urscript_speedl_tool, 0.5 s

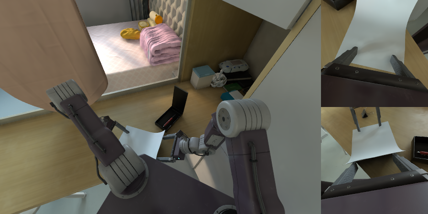R 5 699 276, -71 67 21, 28 0 96, 110. L -222 746 342, 63 76 -18, -27 0 -96, 104. Camera 763, 0 78 62, 100 0 0

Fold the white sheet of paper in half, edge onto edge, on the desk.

speedl(in_tool([0.000, 0.000, 0.000, 0.00, 0.00, 0.00]), a=5) # right
rq_move(0) # right
speedl(in_tool([-0.019, 0.081, -0.046, -0.03, -0.02, 0.03]), a=5) # left
rq_move(124) # left
